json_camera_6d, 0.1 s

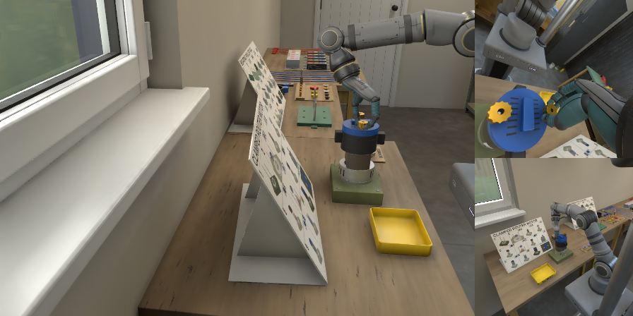R 313 -88 1102, 1 92 40, 66 29 -69, 17, tips 13 24 104, 18 53 105, 3 54 106. Base. Camera 575, -1 -91 -40
{"arm": {"position": [0.313, -0.088, 1.102], "rotation": [0.752, -0.272, 0.600, 0.659, 0.293, -0.693], "gripper": 0.017, "thumb": [0.013, 0.024, 0.104], "index": [0.018, 0.053, 0.105], "middle": [0.003, 0.054, 0.106]}, "base": [0.000, 0.000, 0.000]}

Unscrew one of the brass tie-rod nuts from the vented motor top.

{"arm": {"position": [0.314, -0.088, 1.102], "rotation": [0.885, -0.196, 0.422, 0.465, 0.349, -0.814], "gripper": 0.018, "thumb": [0.013, 0.023, 0.104], "index": [0.018, 0.054, 0.105], "middle": [0.003, 0.055, 0.106]}, "base": [0.000, 0.000, -0.001]}
